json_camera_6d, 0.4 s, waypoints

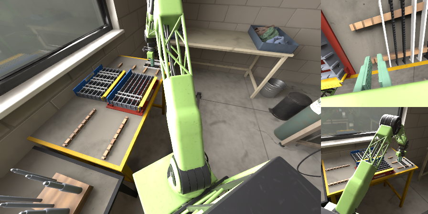R -69 -370 1058, 0 66 75, 28 -72 63, 15. Base. Camera 627, 0 -65 -76
{"arm": {"position": [-0.069, -0.370, 1.058], "rotation": [-0.961, -0.208, 0.184, 0.278, -0.725, 0.630], "gripper": 0.015}, "base": [0.000, 0.000, 0.000]}

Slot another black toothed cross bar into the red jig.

{"arm": {"position": [-0.044, -0.405, 1.112], "rotation": [-0.961, -0.210, 0.182, 0.278, -0.729, 0.625], "gripper": 0.015}, "base": [0.000, 0.000, 0.000]}
